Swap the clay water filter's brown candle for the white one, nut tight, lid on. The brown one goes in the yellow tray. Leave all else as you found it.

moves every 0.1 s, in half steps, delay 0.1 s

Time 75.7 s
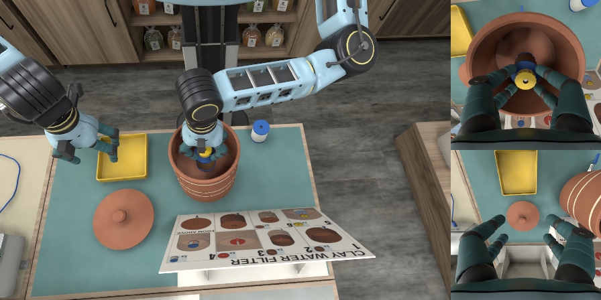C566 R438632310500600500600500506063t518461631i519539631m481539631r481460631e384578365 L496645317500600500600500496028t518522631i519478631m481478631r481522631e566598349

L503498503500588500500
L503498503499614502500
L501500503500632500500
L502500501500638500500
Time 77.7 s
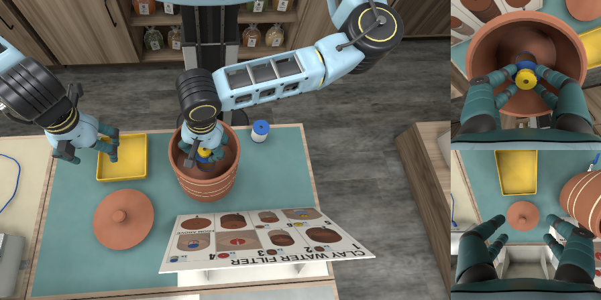C566 R438632310500600500600500506063t518461631i519539631m481539631r481460631e384578365 L497645318500600500411500545027t518521631i519478631m481479631r481522631e568583344

L502500501500644500500
L503500503500642500500
L504500502500642500500
L504500502500642500500
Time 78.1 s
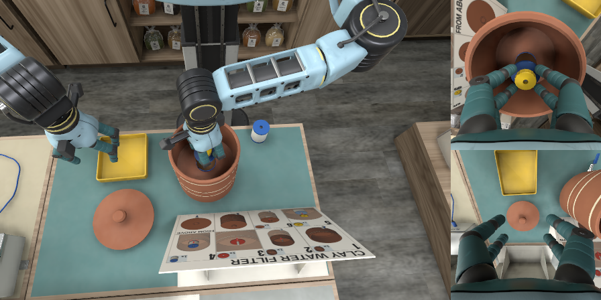C566 R438632310500600500600500506063t518461631i519539631m481539631r481460631e384578365 L496645317500600500469500595027t518521631i519478631m481479631r481522631e568581344

L504498502500642500500
L501498503500636500500
L501498503502618501500
L501500503500590500500
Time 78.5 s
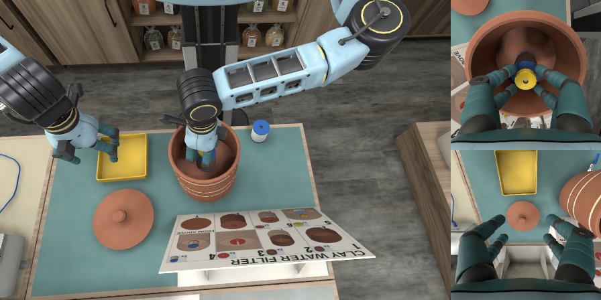C566 R438632310500600500600500506063t518461631i519539631m481539631r481460631e384578365 L497645317500600500543500590027t518521631i519478631m481479631r481522631e568579344

L504500502500556500500
hold
hold
L501498503t500496500i500504500m500505500r500496500
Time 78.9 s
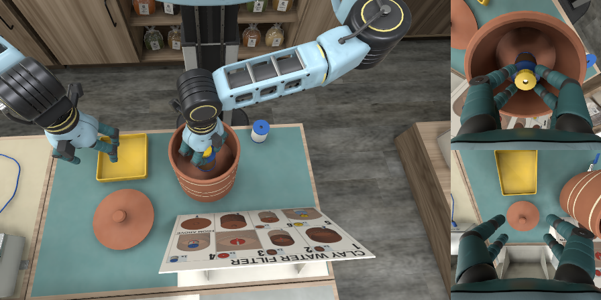C566 R438632310500600500600500506063t518461631i519539631m481539631r481460631e384578365 L497645317500600500569500572027t518521631i519478631m481479631r481522631e568579343

hold
Lt500495500i500504500r500496500
Lt500496500i500504500m500505500r500496500
Lt500496500i500504500r500496500
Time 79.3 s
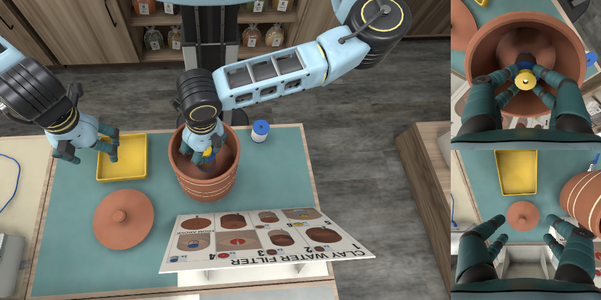C566 R438632310500600500600500506063t518461631i519539631m481539631r481460631e384578365 L496645317500600500569500572018t518517631i519482631m481483631r481518631e568579343

Lt500495500i500504500m500505500r500496500
Lt501500500i500504500m500499500r500496500
Lt500499500i500501500m500502500r500499500
Lt500495498i500507497m500509497r500493497
Lt500491496i500513494m500515494r500487494
Lt500490496i500516493m500516493r500484493
hold
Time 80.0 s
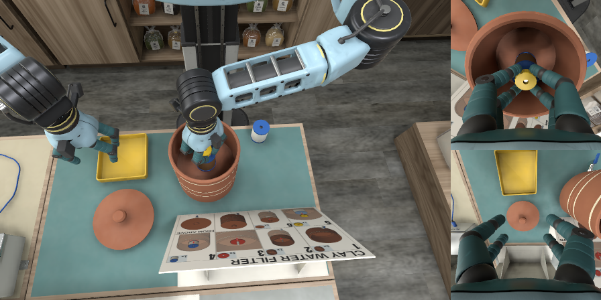C566 R438632310500600500600500506063t518461631i519539631m481539631r481460631e384578365 L496646317500600500569500572009t519512630i519487630m481488631r481513630e568579343

Li500514494r500486494
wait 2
L503498503500478500500
L503498503500452500500
L503498503500418500500
L503498503500390500500
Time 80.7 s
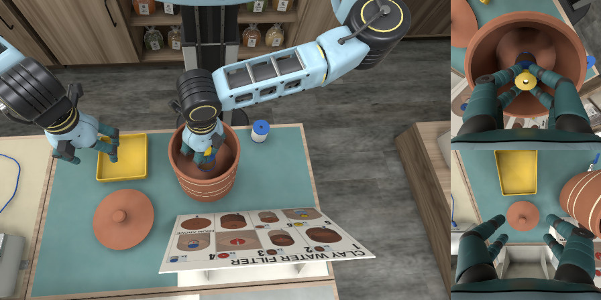C566 R438632310500600500600500506063t518461631i519539631m481539631r481460631e384578365 L496646317500600500559500581008t519512630i519487630m481488631r481513630e568579344

L503496503500370500500
L503496503500362500500
L503496503500358500500e503516503
L503496503500358500500
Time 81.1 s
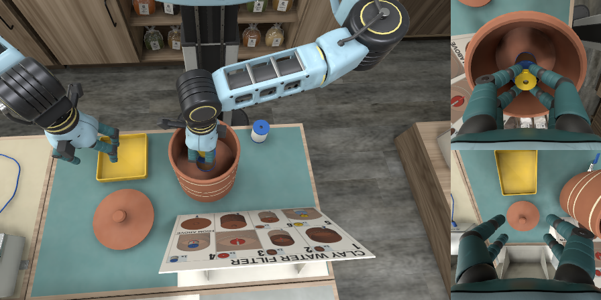C566 R438632310500600500600500506063t518461631i519539631m481539631r481460631e384578365 L497645317500600501494499600008t519512630i519487630m481488631r481513630e568581344

L503496503498356499500
L503496503498356499500
L503496503498356499500
L503496503500358500500
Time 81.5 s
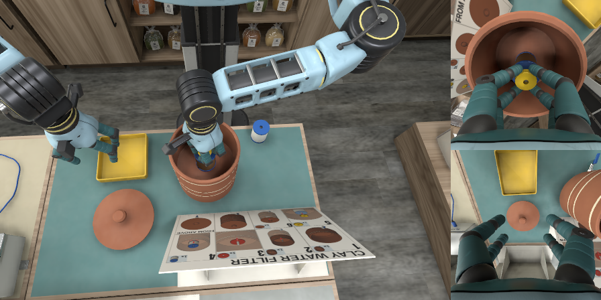C566 R438632310500600500600500506063t518461631i519539631m481539631r481460631e384578365 L497645317500600500426500567008t519512630i519487630m481488631r481513630e568583344

L503496503500358500500
L503496503500358500500
L503496503498356499500
L503496503498356499500
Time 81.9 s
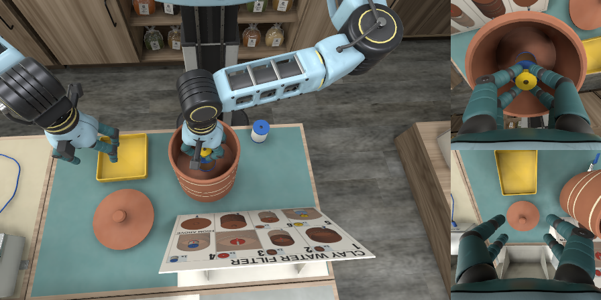C566 R438632310500600500600500506063t518461631i519539631m481539631r481460631e384578365 L497645317500600501400500496008t519512630i519488630m481488631r481513630e568585345

L503496503500356500500
L503496503500358500500
L503496503500358500500
L503496503500358500500e493524506
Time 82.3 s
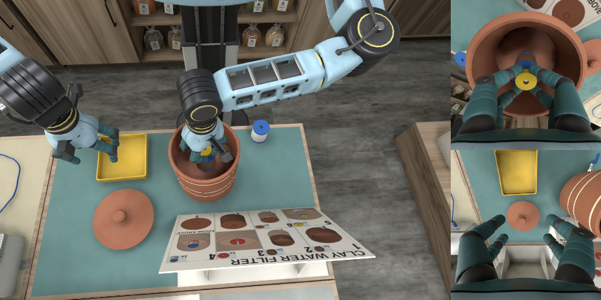C566 R438632310500600500600500506063t518461631i519539631m481539631r481460631e384578365 L497645318500600500432500427008t519512630i519488630m481488631r481513630e568587345

L503496503500356500500
L503496503500356500500
L503496503500356500500
L503496503501358498500
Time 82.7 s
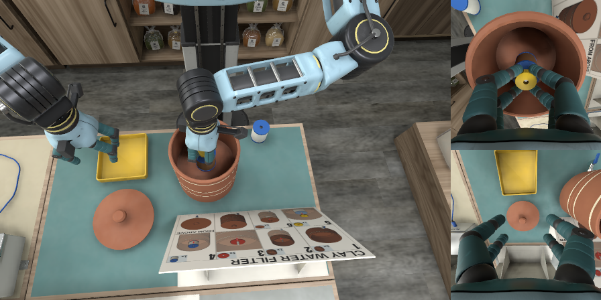C566 R438632310500600500600500506063t518461631i519539631m481539631r481460631e384578365 L496645318500600500503500400008t519512630i519488630m481488631r481513630e568591346

L503496503501358498500
L503496503500358500500
L503496503500356500500
L503494503500360500500
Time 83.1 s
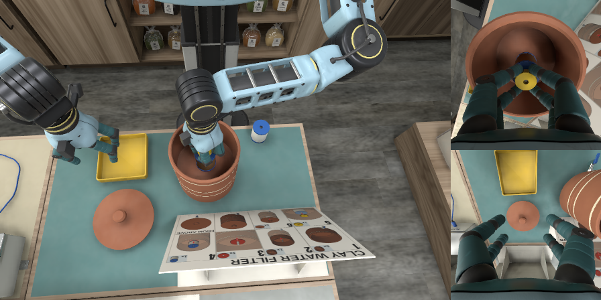C566 R438632310500600500600500506063t518461631i519539631m481539631r481460631e384578365 L496645317500600500572500431008t519512630i519488630m481488631r481513630e567594347

L503496503500378500500
L503496503500404500500
L503496503500438500500
hold
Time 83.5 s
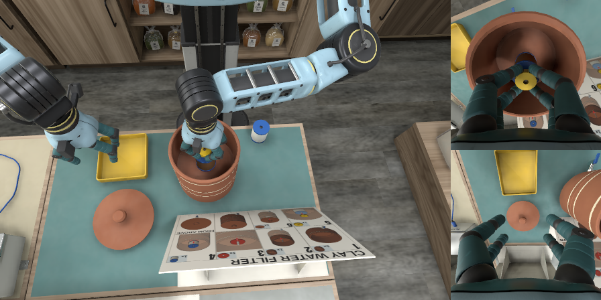C566 R438632310500600500600500506063t518461631i519539631m481539631r481460631e384578365 L496645317500600500599500488008t519512630i519488630m481488631r481513630e566597349

hold
hold
hold
hold
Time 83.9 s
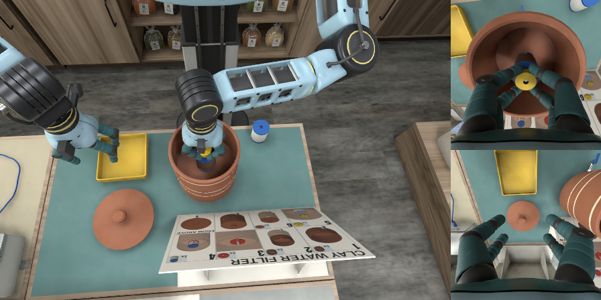C566 R438632310500600500600500506063t518461631i519539631m481539631r481460631e384578365 L496645317500600501600500497010t519512631i519486631m481487631r481514631e566597349

hold
Lt500496499i500507498m500508497r500493498
Lt500499500i500499500m500499500r500499500
Lt500502500i500498500m500498500r500502500
Lt500504500i500496500m500496500r500504500
Lt500508500i500494500m500493500r500507500
Li500493500m500493500r500508500
Li500496500r500504500
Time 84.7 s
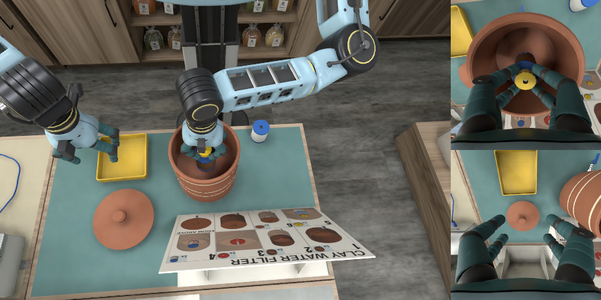C566 R438632310500600500600500506063t518461631i519539631m481539631r481460631e384578365 L496645317500600501600500497023t519520631i519480631m481480631r481520631e566597349

Lm500498500
L502498501500512500500t499501500
L503498503500532500500
L503498503500564500500
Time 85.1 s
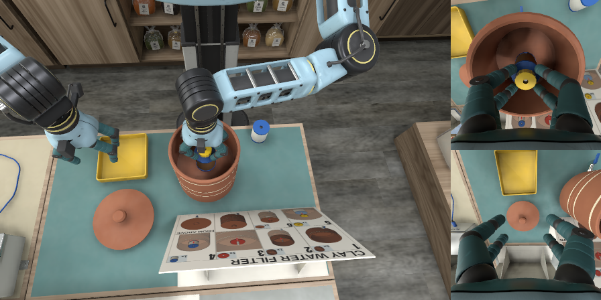C566 R438632310500600500600500506063t518461631i519539631m481539631r481460631e384578365 L496645317500600501600500492027t518521631i519479631m481478631r481521631e566597348

L503498503500596500500
L501498503500620500500
L502498501500634500500
L502498501499640502500
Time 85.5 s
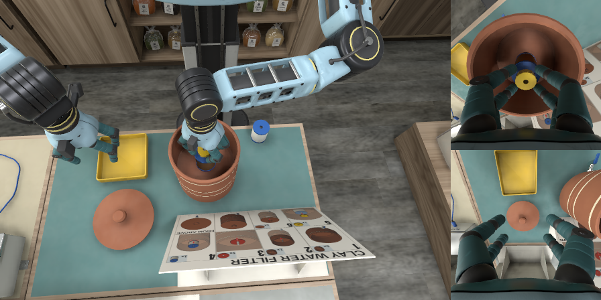C566 R438632310500600500600500506063t518461631i519539631m481539631r481460631e384578365 L496645318500600501579500439027t518521631i519479631m481478631r481521631e567594347

L504500502499642502500
L503500503499642502500
L503500503500642500500
L503498503500642500500
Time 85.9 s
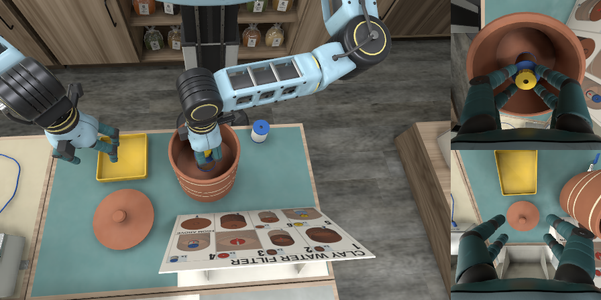C566 R438632310500600500600500506063t518461631i519539631m481539631r481460631e384578365 L496645318500600500514500401027t518521631i519479631m481478631r481521631e568590346

L501498503500642500500
L501498503500644500500
L501498503500644500500
L501498503499644502500
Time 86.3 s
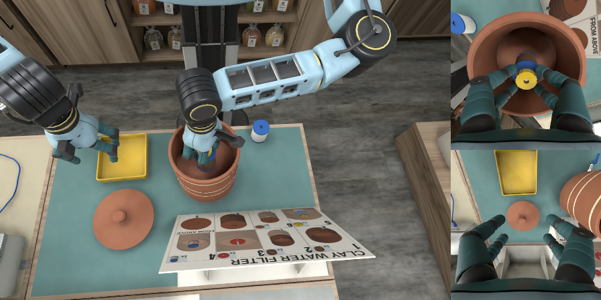C566 R438632310500600500600500506063t518461631i519539631m481539631r481460631e384578365 L496645318500600500440500420027t518521631i519479631m481478631r481521631e568587345

L503498503499642502500
L504498502499642502500
L504498502500642500500
L502498501500642500500
